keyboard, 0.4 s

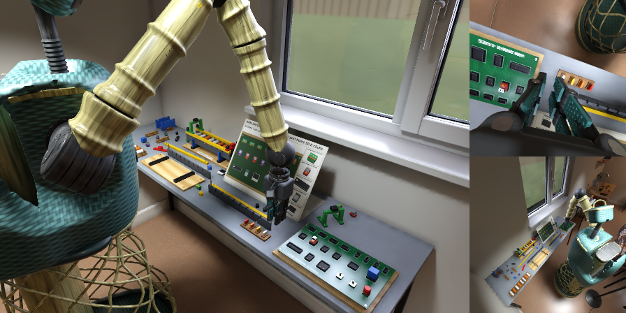R 133 663 833, 0 100 0, -72 0 69, 17. Base. Camera 1515, 0 47 88, 100 1 0

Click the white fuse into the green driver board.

> a34 f41 w18 e2
